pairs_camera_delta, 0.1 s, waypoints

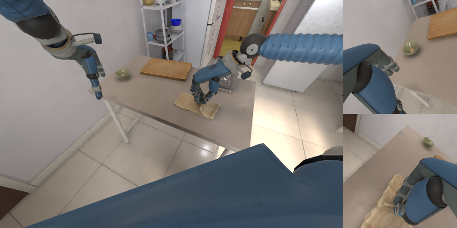R 168 -76 689, 5 68 73, -91 -27 32, 0, tips 27 66 196, 36 90 199, 7 87 197, -22 86 194. L -347 -151 612, 0 67 74, 32 70 -63, 154, tips 26 17 196, 37 -167 198, 7 -168 200, -22 -169 194. Camera 522, 0 -67 -75

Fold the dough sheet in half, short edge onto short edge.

R: position x=-1 y=-16 z=-17 rotation rx=+0.1 ry=-0.6 rz=+0.5 thumb thumb_x=+2 thumb_y=+16 thumb_z=-6 index index_x=+0 index_y=-12 index_z=-4 middle middle_x=+0 middle_y=-1 middle_z=-1 ring ring_x=+0 ring_y=+2 ring_z=+0 | L: position x=+0 y=+0 z=+0 rotation rx=+0.1 ry=+0.0 rz=+0.0
